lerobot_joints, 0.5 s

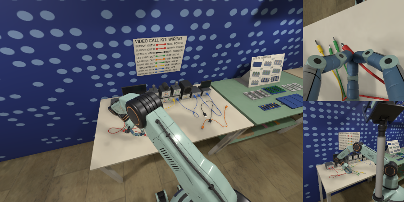R joints -29 55 72 -18 88 -10, 413 168 74, -43 -54 -73, 50 53 -68, 2, tips 0 -11 146, 7 3 143, -8 3 143. Torso joints 277. Base. Head -14 44. Camera 53 190 731, 70 -17 -69, -24 -97 0
{"j1.pos": -28.8, "j2.pos": 54.6, "j3.pos": 72.0, "j4.pos": -18.2, "j5.pos": 88.3, "j6.pos": -10.4, "grip.pos": 1, "thumb_x.pos": 0.0, "thumb_y.pos": -10.6, "thumb_z.pos": 146.0, "index_x.pos": 7.5, "index_y.pos": 3.2, "index_z.pos": 143.1, "middle_x.pos": -7.6, "middle_y.pos": 3.0, "middle_z.pos": 143.2, "t1.pos": 276.8, "forward.pos": 0.0, "left.pos": 0.0, "turn_left.pos": 0.0, "pan.pos": -14.0, "tilt.pos": 44.0}

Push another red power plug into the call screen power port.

{"j1.pos": -36.1, "j2.pos": 46.9, "j3.pos": 84.6, "j4.pos": -42.8, "j5.pos": 71.0, "j6.pos": -19.3, "grip.pos": 0, "thumb_x.pos": 0.0, "thumb_y.pos": -10.5, "thumb_z.pos": 145.9, "index_x.pos": 0.6, "index_y.pos": 2.0, "index_z.pos": 139.7, "middle_x.pos": -1.1, "middle_y.pos": 1.6, "middle_z.pos": 140.0, "t1.pos": 276.7, "forward.pos": 0.1, "left.pos": 0.0, "turn_left.pos": 0.0, "pan.pos": -14.0, "tilt.pos": 44.0}
